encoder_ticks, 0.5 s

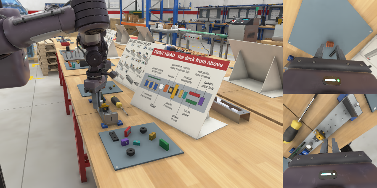R joints 106 27 -112 117 -71 6 36, 388 -78 951, 0 -1 -100, -60 -80 1, 12. L joints 112 49 -125 99 -70 11 79, 493 280 945, 0 0 -100, 85 53 0, 38. Torso joints 755. Base. Camera 231 -995 1329, 35 87 -34, 93 -37 0
3259,2350,775,3378,1238,2122,2453,12,3320,2609,624,3173,1256,2172,2950,38,755,0,0,2048

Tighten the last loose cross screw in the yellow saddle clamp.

3264,2382,764,3385,1246,2119,2426,13,3320,2609,624,3173,1255,2173,2950,38,755,0,0,2049
